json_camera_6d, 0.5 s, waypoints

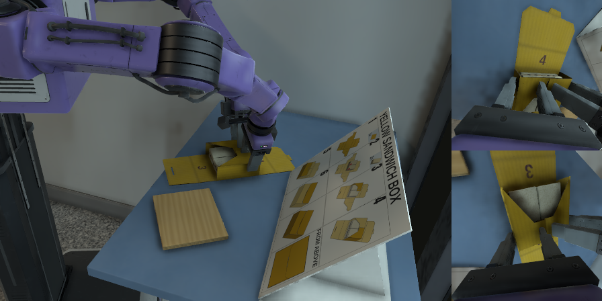R 62 19 1004, -14 62 77, -24 -78 58, 50. L 39 -26 1080, 5 97 23, 28 21 -94, 44. Base. Camera 592, 5 -85 -53
{"right": {"position": [0.062, 0.019, 1.004], "rotation": [-0.960, 0.102, -0.261, -0.240, -0.778, 0.581], "gripper": 0.050}, "left": {"position": [0.039, -0.026, 1.080], "rotation": [0.960, -0.108, 0.259, 0.277, 0.209, -0.938], "gripper": 0.044}, "base": [0.000, 0.000, 0.000]}

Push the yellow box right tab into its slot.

{"right": {"position": [0.062, 0.022, 1.007], "rotation": [-0.960, 0.102, -0.261, -0.240, -0.779, 0.580], "gripper": 0.050}, "left": {"position": [0.038, -0.025, 1.080], "rotation": [0.958, -0.110, 0.263, 0.281, 0.208, -0.937], "gripper": 0.044}, "base": [0.000, 0.000, 0.000]}
